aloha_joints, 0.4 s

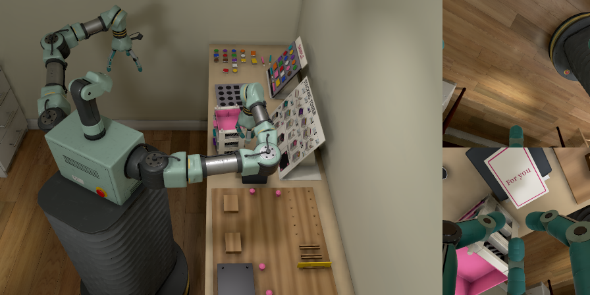R joints 89 58 -77 100 -133 126 31, 488 -346 226, 1 1 -100, -84 54 0, 24, tips 0 -21 147, 17 10 147, -17 10 147. L joints 111 44 -99 76 -119 122 -100, 561 329 309, 0 0 -100, 0 -100 0, 142, tips 0 82 147, 71 -41 147, -71 -41 147. Torso joints 361. Base. Camera -562 -766 1391, 60 31 -74, 48 -88 2
[1.931, 0.767, -1.734, 1.327, -2.074, 2.125, -1.746, 1.00, 0.000, 0.082, 0.147, 0.071, -0.041, 0.147, -0.071, -0.041, 0.147, 1.553, 1.006, -1.350, 1.748, -2.323, 2.200, 0.536, 0.17, 0.000, -0.021, 0.147, 0.017, 0.010, 0.147, -0.017, 0.010, 0.147, 0.361, 0.000, 0.000, 0.000]

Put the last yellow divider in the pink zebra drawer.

[1.930, 0.766, -1.734, 1.325, -2.074, 2.125, -1.747, 1.00, 0.000, 0.082, 0.147, 0.071, -0.041, 0.147, -0.071, -0.041, 0.147, 1.529, 1.288, -1.396, 1.835, -2.262, 2.100, 0.161, 0.15, 0.000, -0.018, 0.146, 0.017, 0.010, 0.147, -0.017, 0.009, 0.147, 0.361, 0.000, 0.000, 0.000]
